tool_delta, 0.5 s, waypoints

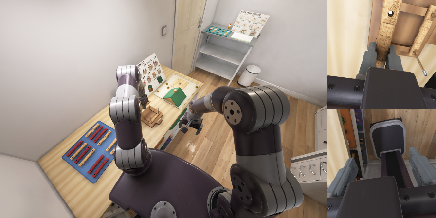R 152 639 305, 0 100 0, 90 0 -44, 94. L -162 761 559, 0 100 0, 81 0 -58, 21. Base. Head 26 55. Camera 889, 0 82 58, 100 0 0

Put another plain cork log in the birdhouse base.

R500500500500500500500 L500501560500500500496 B500500500
